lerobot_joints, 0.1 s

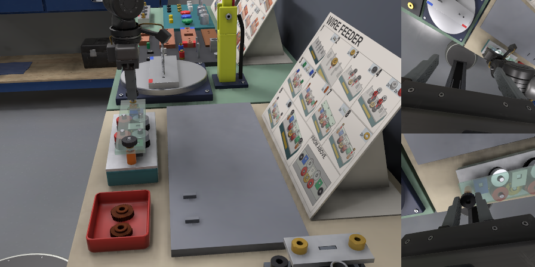R joints 90 22 -112 121 -71 -12 23, 406 -157 109, 0 0 -100, -28 -96 0, 28. L joints 142 -4 -119 95 -51 49 -167, 457 -10 447, 0 0 -100, 0 -100 0, 110. Torso joints 854. Camera 196 -1110 504, 33 82 -47, 93 -38 -2
{"right_j1.pos": 89.6, "right_j2.pos": 21.7, "right_j3.pos": -112.3, "right_j4.pos": 120.6, "right_j5.pos": -70.8, "right_j6.pos": -11.6, "right_j7.pos": 23.2, "right_grip.pos": 26, "left_j1.pos": 142.3, "left_j2.pos": -3.9, "left_j3.pos": -119.0, "left_j4.pos": 94.9, "left_j5.pos": -51.3, "left_j6.pos": 49.2, "left_j7.pos": -167.5, "left_grip.pos": 100, "t1.pos": 854.2}

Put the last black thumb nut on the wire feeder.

{"right_j1.pos": 89.3, "right_j2.pos": 21.7, "right_j3.pos": -112.4, "right_j4.pos": 120.4, "right_j5.pos": -70.7, "right_j6.pos": -12.0, "right_j7.pos": 23.0, "right_grip.pos": 22, "left_j1.pos": 142.3, "left_j2.pos": -3.8, "left_j3.pos": -119.0, "left_j4.pos": 94.9, "left_j5.pos": -51.3, "left_j6.pos": 49.2, "left_j7.pos": -167.5, "left_grip.pos": 100, "t1.pos": 854.3}
